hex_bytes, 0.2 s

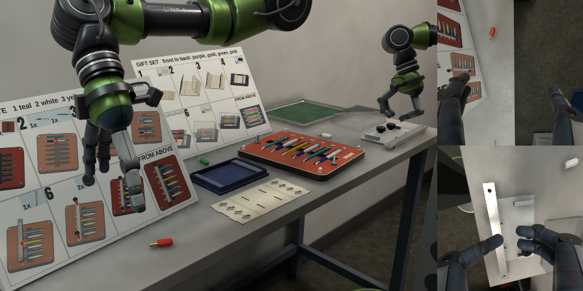R 531 376 1249, -13 98 14, -69 -19 70, 19, tips 0 -19 130, 12 17 131, -12 17 131. L -150 261 563, 0 100 0, 58 0 -82, 126, tips 0 75 145, 12 -74 147, -12 -74 147. Base. Camera 449, 0 34 94, 100 1 0

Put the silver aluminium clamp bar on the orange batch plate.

6FC72C8058448167FCDA0800800800800800800800800800800805800800800800000800800800800800800800800800800800800
